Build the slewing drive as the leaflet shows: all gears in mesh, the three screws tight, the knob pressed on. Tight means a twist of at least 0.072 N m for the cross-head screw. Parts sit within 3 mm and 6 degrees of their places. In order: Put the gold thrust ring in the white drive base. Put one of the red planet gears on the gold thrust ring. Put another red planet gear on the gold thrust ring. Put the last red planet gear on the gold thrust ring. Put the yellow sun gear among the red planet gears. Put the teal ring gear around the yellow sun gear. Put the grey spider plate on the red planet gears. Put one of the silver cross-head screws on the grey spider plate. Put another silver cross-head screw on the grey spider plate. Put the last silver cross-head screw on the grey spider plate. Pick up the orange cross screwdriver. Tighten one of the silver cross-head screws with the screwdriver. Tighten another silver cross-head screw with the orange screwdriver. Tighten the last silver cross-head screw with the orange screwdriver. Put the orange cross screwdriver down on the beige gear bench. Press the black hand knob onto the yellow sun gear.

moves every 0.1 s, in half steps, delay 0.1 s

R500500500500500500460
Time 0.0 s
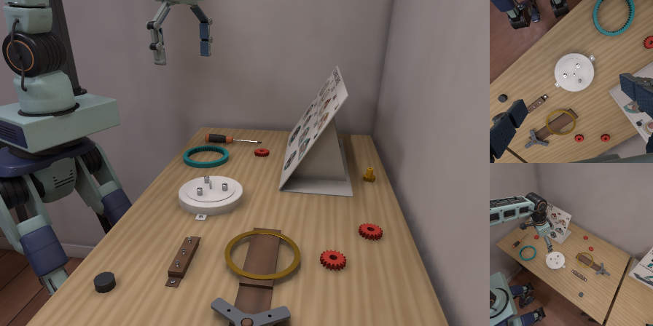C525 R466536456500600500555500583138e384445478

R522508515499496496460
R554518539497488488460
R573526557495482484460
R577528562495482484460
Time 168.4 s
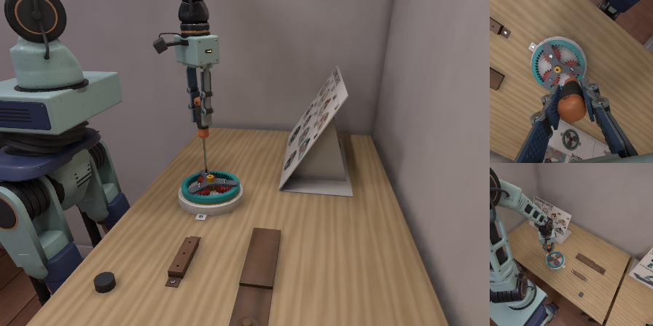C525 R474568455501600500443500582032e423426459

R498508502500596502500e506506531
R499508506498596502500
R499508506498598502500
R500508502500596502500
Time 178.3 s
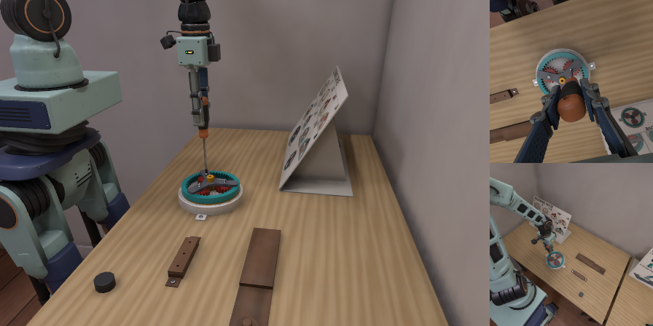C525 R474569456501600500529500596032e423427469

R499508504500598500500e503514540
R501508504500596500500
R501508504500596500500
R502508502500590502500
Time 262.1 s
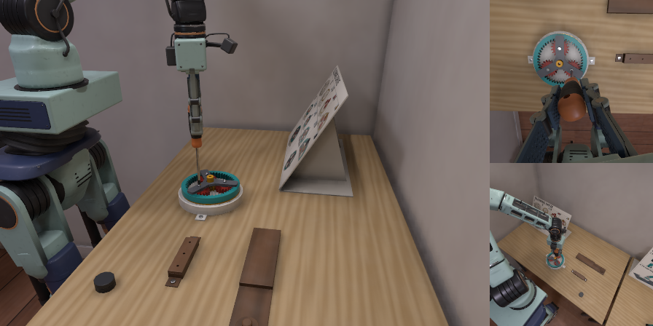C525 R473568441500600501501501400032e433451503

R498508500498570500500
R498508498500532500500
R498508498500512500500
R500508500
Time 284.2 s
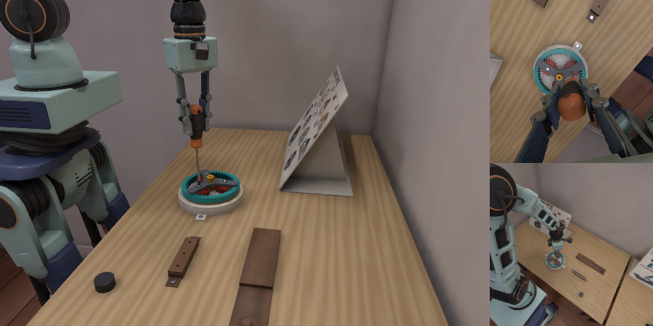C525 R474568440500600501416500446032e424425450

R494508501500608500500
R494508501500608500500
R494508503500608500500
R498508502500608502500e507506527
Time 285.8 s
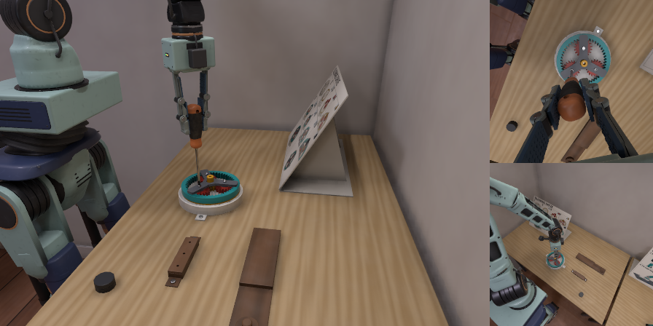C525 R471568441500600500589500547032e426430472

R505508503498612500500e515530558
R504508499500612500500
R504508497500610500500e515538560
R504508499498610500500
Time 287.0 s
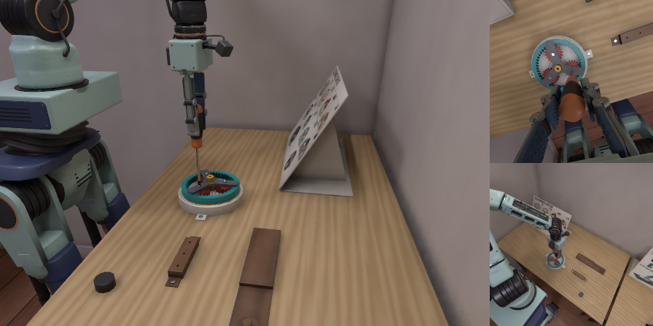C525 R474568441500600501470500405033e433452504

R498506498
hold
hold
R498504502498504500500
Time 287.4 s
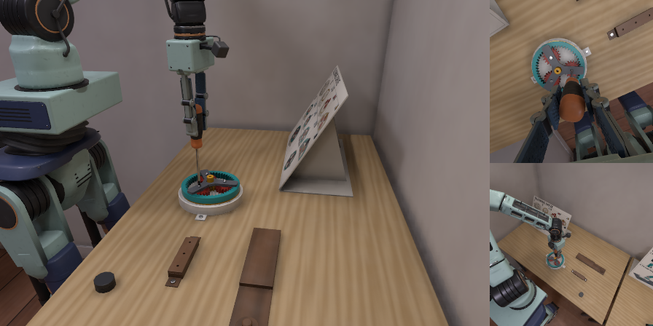C525 R474568441500600501462501408032e434454505

R498504502498500500514
hold
R498502500500498500500
R500500502500482500485
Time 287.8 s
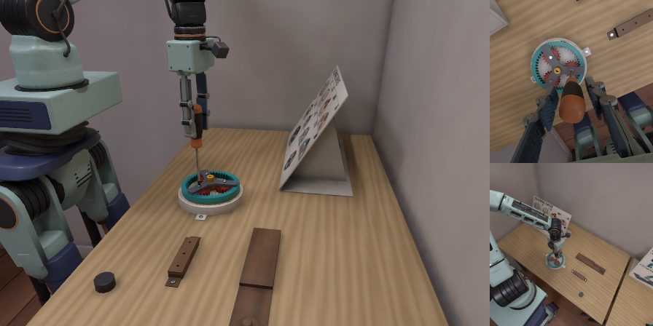C525 R473569441500600500462500407045e433454505

R500500502500464500500
R500500502500456500500
R500500502500456500500
R500500502500468500500
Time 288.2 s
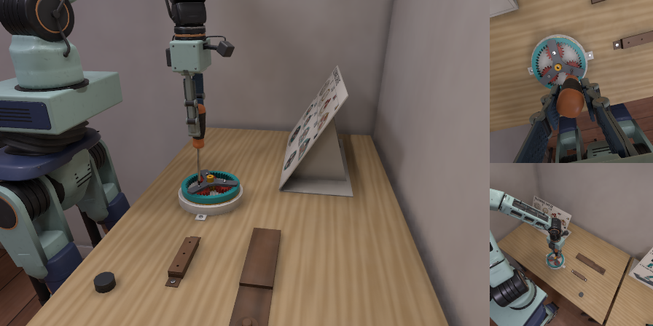C525 R473569442500600500488500401033e433451503

R500500500500482500500
R500500500500490500500
hold
hold
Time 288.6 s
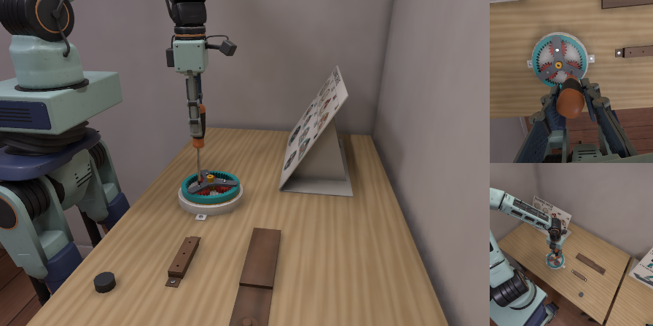C525 R473569442500600500501500400033e432449501

R500500500500500500490
R500500500500500500490
R500500500500500500490
hold
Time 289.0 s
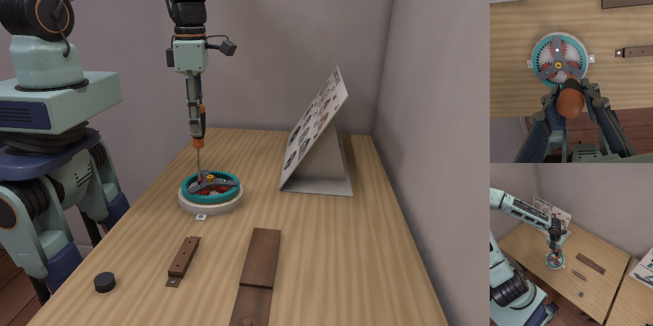C525 R473569442500600500501500400033e432449501

hold
hold
R500494500
R500488500
R500482500
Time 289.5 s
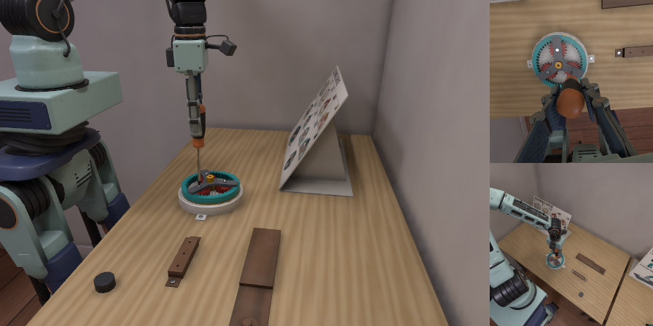C525 R473568442500600500501500400032e432449501

R500486500
R500492500
hold
hold
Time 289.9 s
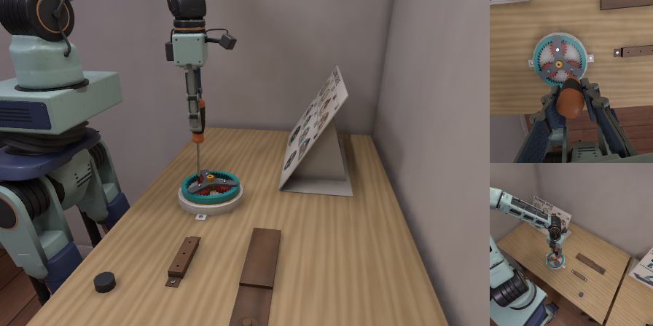C525 R473566442500600500501500400032e430448501

hold
R504494511500452500500e492486489
R508488521500406500500
R509486525500392500500
R511486525500390500500
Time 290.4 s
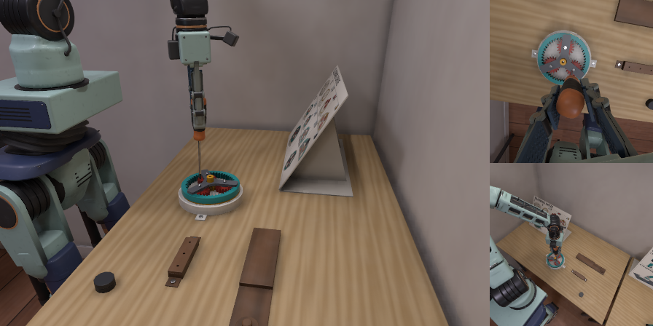C525 R474565444500600500535500406032e427444499

R509486527500390500500
R507488525502390500500
R507488525502392500500e477468451
R507488527502390500500
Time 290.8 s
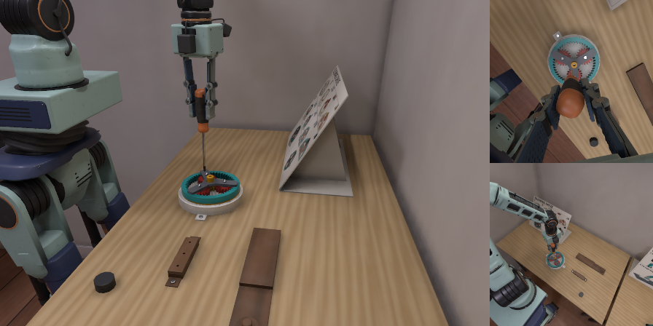C525 R475562449500600499593500464032e421435488

R506490531500390500500
R507492529500392500500
R507494529500392500500
R509496527502392500500e499488470
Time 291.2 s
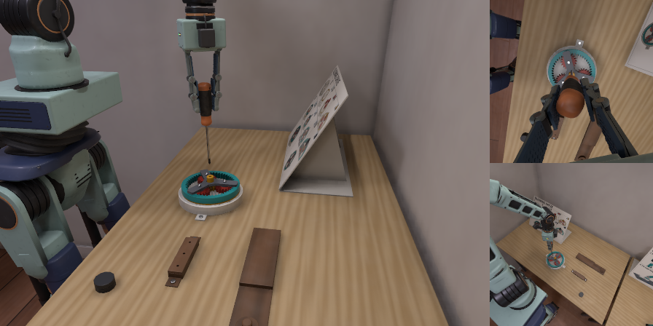C525 R476560455500600500589500546032e417429478

R511496526502390500500
R512498530500390500500
R514498532500388500500
R514498534500390500500
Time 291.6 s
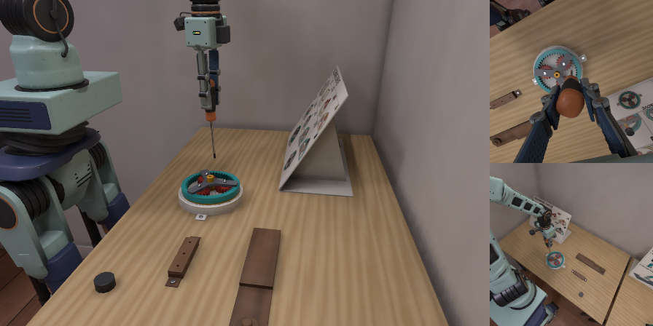C525 R479559460500600500525500597032e418427472

R514500534502390500500
R513500536502390498500e509502496
R515498540502390498500
R520498545500390500500
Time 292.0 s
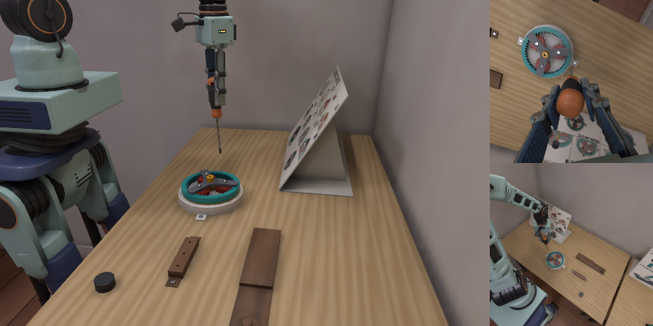C525 R483559468500600501445500584032e420427470

R520500545500390500500
R519500549500390500500
R518498552502390498500
R516498554502390498500e516508507
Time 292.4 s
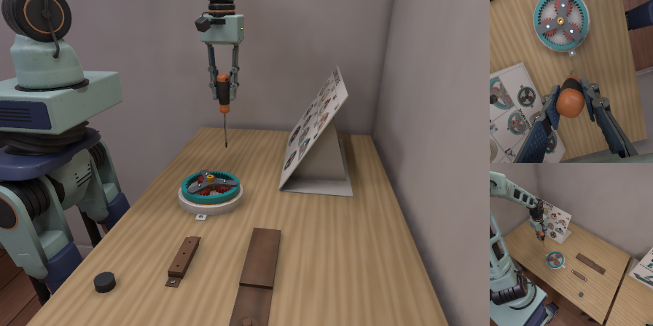C525 R488559479500600500401500514032e424428470

R521500557502390500500
R519500562500390500500
R518498564500390498500
R517498562502390498500
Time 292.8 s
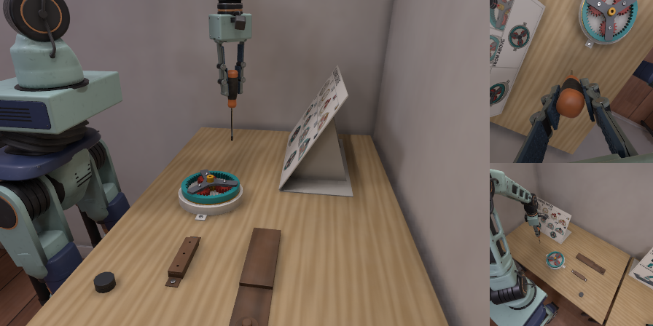C525 R492559492499600500424500435032e429430471

R518498564502390500500e525516512
R515500560502398500500
R509500541502436500500
R505500515500480500500
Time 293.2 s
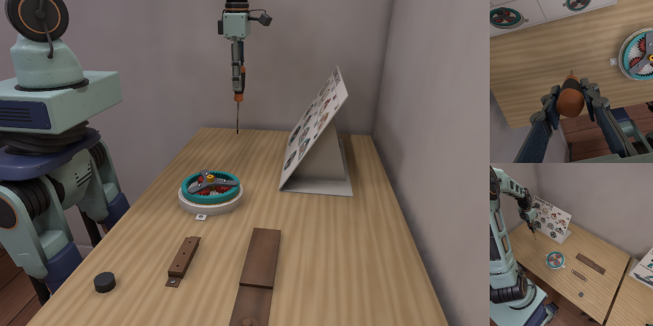C525 R495559506499600500495500400032e434434473

R500498502
hold
hold
hold
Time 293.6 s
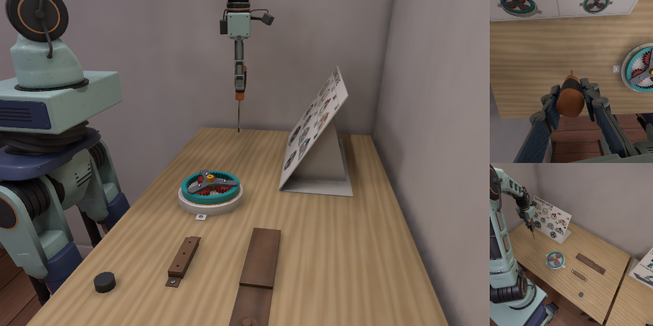C525 R496559508499600500504500400032e435434474

Re503500491
R500500498e511500480
Re515500473
R500500500e517500472
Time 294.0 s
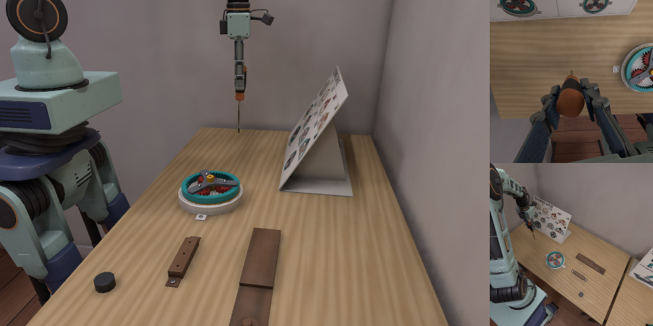C525 R496559508499600500504500400032e436434472

Re517502472
Re517502470
R495500507501500494500
R485500519500500480500
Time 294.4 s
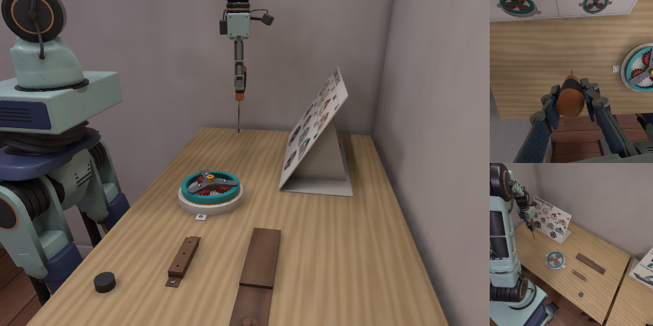C525 R496559508499600500504500400032e439435466

R479502530499502472500
R474504535498502468500
R474508533498502468500
R475510533499504470500
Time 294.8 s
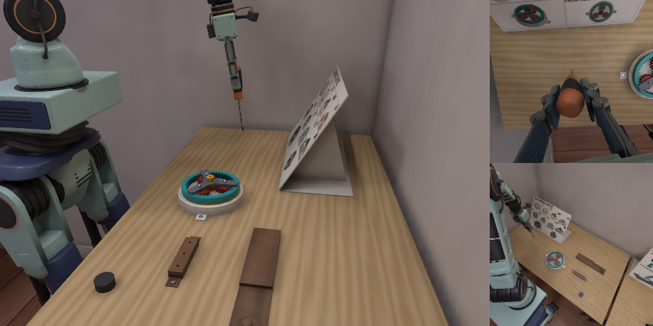C525 R492560514518598500503499400032e431431470

R476512535499504470500
R475516533499502470500
R473520529501502469500
R475524529501504469500e444520571
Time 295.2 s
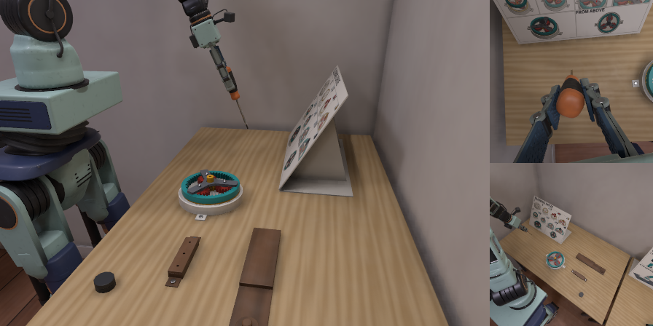C525 R487562521541591498501497400032e419430481

R477524531499504470500
R479526530499504470500
R477530529500504467500
R476534527500504465500
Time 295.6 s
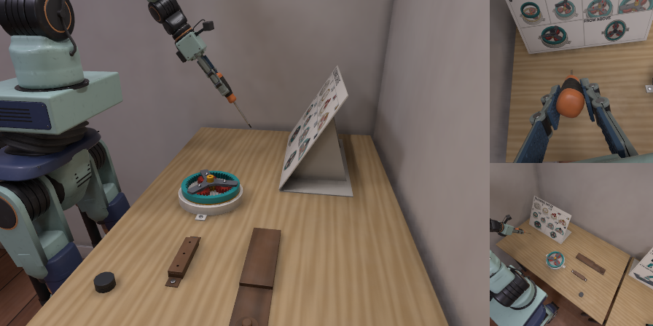C525 R482568528560580496498497400032e407436497

R476536527500502465500
R477540529499502464500
R478546526501502463500e453596580
R479552528501504463500e479606573
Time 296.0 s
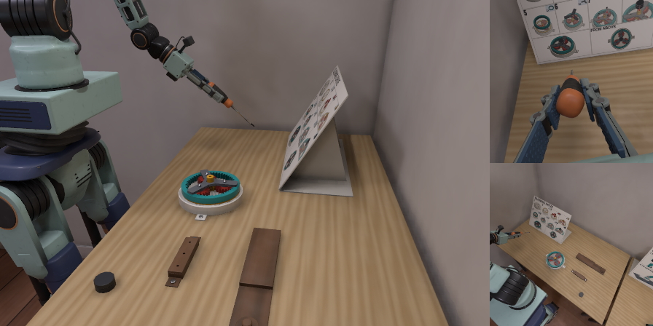C525 R477576534579562494495497400032e393452516

R481558528499504464500e486614566
R482562524499502464500e493624560
R486560525500502467500e494624548
R490562524501502469500e499626537
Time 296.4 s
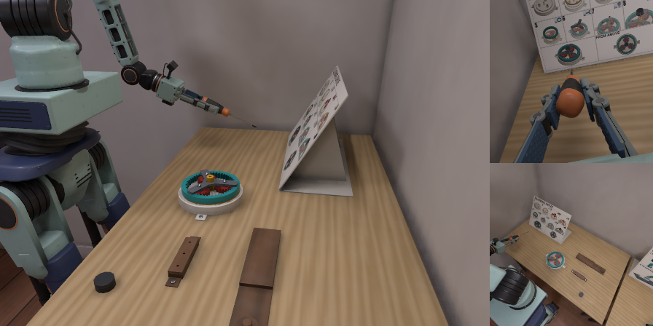C525 R473588540593537492492498400032e389477531

R493558519499500474500
R495556519500500476500
R497550519500500480500e503598508
R501544514499500486500
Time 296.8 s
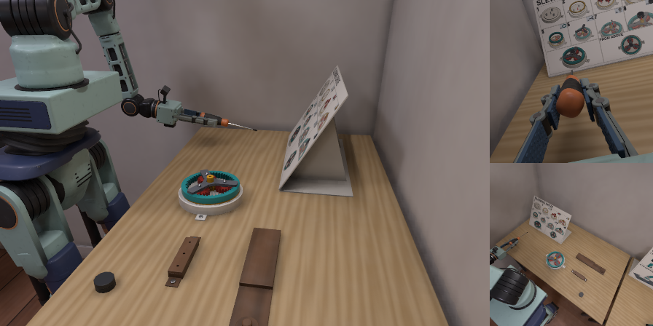C525 R472601545598516490489500401032e388504537

R504540511500500490500
R502536512501500492500
R502534512499500494500
R504530509e491544494
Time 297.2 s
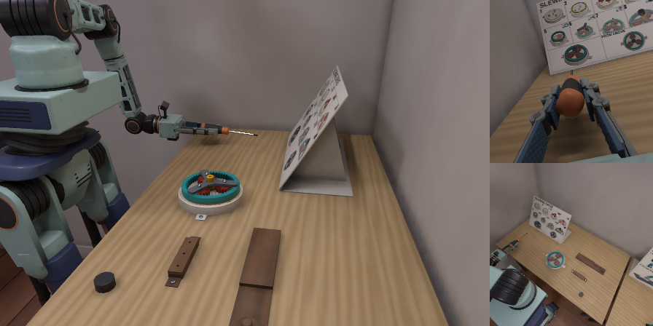C525 R472610548599506488488501401032e389521537

R503526504500498498500
R500516502
R500506500
hold
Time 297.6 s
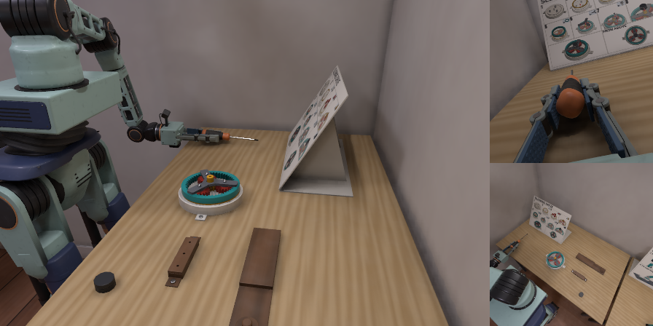C525 R472615549599504489489500401032e388528535

hold
R500502500
R500506500
R500506500
R500506500
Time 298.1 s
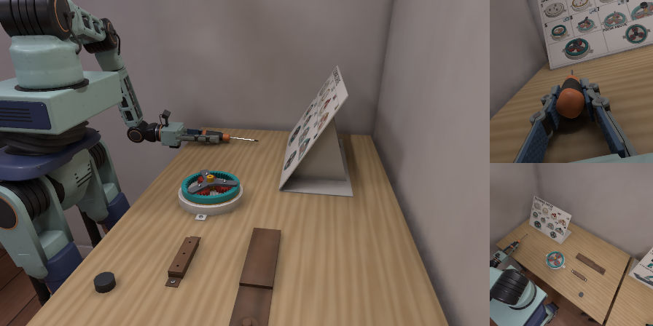C525 R472616549599504489489500401032e388529535

R500506500
R500506500
R500504500
hold
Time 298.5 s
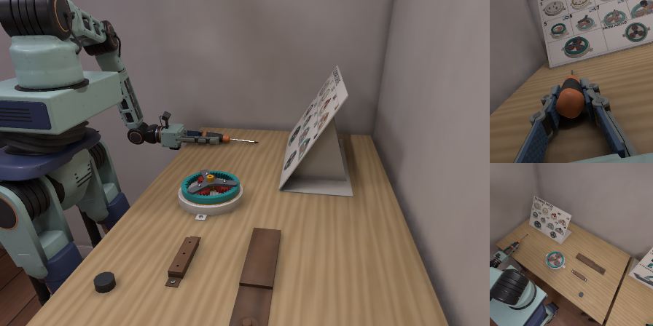C525 R472617549599504489489500401032e388530535

hold
R500500500500500500515
R500500500500500500512
hold
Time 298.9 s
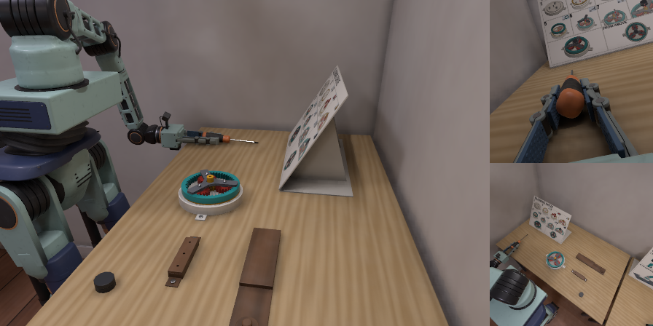C525 R472618549599504489489500401037e388531535

hold
hold
hold
hold
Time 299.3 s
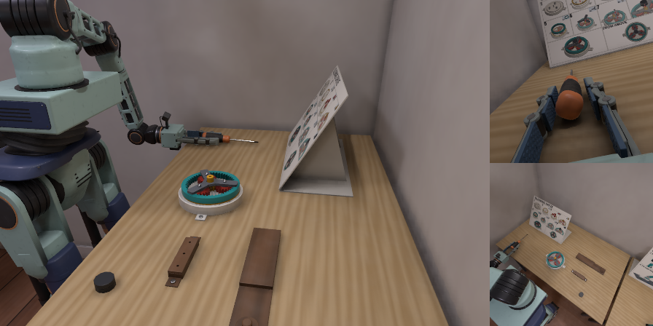C525 R472618549599504489489500401044e388531535

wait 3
R500482500
R500462500500500500506
R500452500e506448509
R500452498504504501500
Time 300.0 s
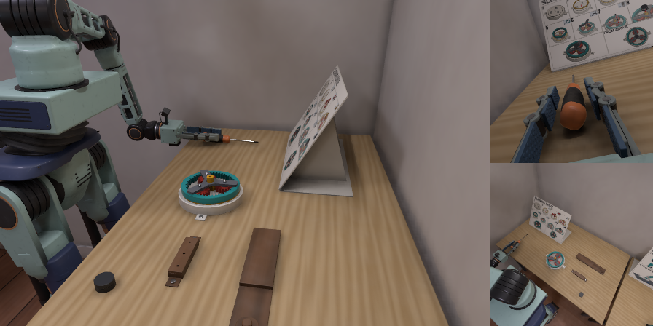C525 R472612549599504489489501401049e388527536

R505458485525524512500
R511466470545546522500
R513470461554554527500
R513472459553554525500
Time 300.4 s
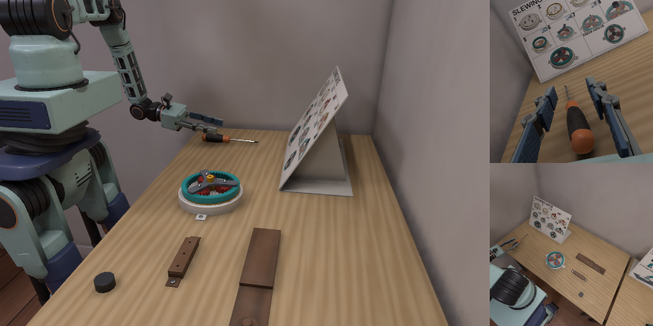C525 R474604544593520471467520408050e395510537

R510472455551552525500
R509474452549550526500
R509476448547548524500
R508478446545548522500
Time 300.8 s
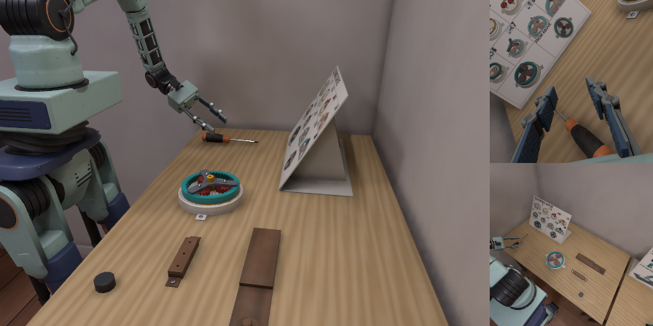C525 R476598534572551453432541440050e411486532

R508482446543544523500
R508484444540540521500
R510486441538540520500
R511490439536538520500
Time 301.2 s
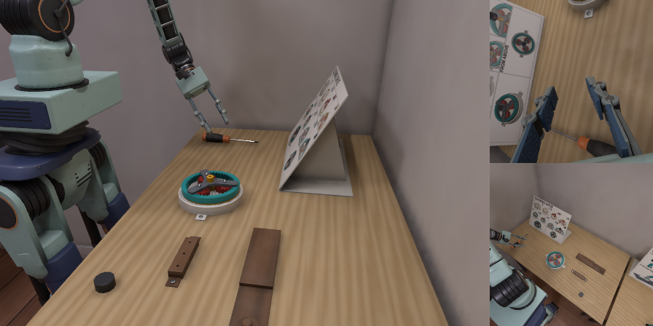C525 R478594521547576454412542479050e425465519

R511494437534534520500
R510496433534532518500
R513498428529530515500
R518498420527530515500
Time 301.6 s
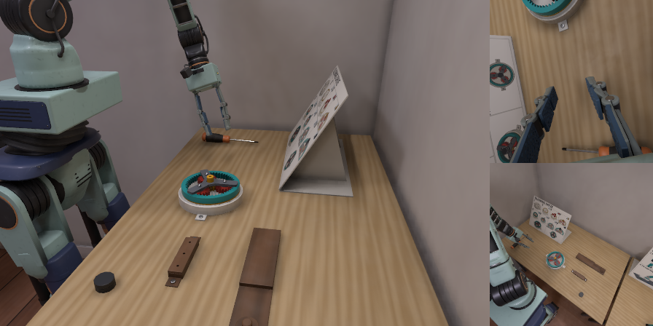C525 R480593506525591468406531513050e436451501

R519498413527528513500
R518496407525524512500
R515498402523522512500
R512500400521520513500
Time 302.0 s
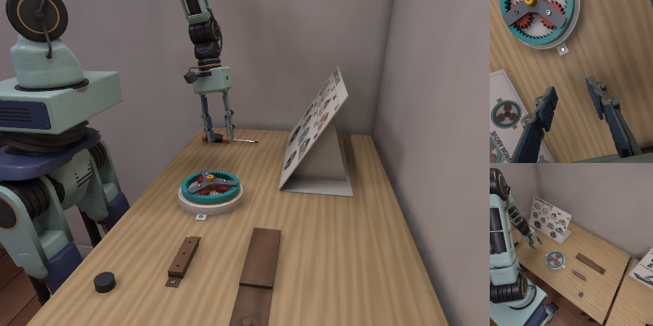C525 R483593487511598483408517536050e445444481

R508500401520520511500
R506500399518520509500
R498500401516516507500
R490500402511510506500
